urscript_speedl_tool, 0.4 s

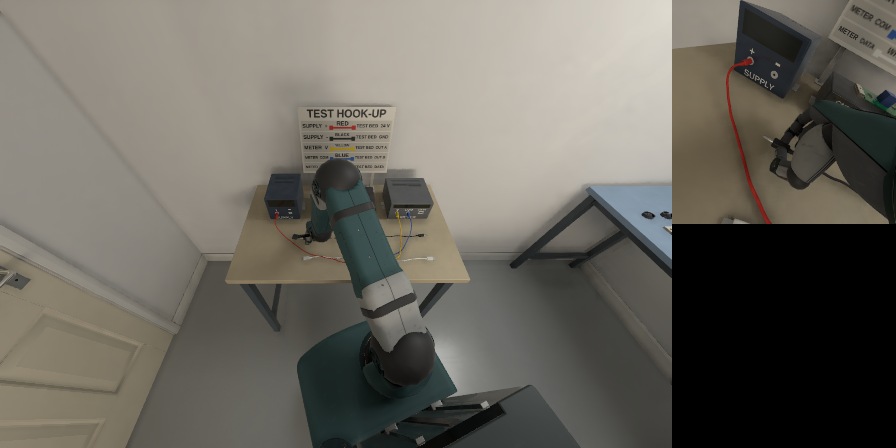R -132 821 607, -29 96 -1, -4 0 100, 0, tips 18 35 106, 18 56 108, 6 44 64. Base. Head -20 50. Camera 840, 0 76 65, 100 0 0

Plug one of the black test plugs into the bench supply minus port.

speedl(in_tool([0.072, 0.030, -0.090, 0.18, 0.40, 0.72]), a=5)
rq_move(255)
set_thumb([0.000, 0.000, 0.000])
set_index([0.000, 0.000, 0.000])
set_middle([0.000, 0.003, -0.001])
set_base([0.000, 0.000, 0.000])
set_head([0.00, 0.00])
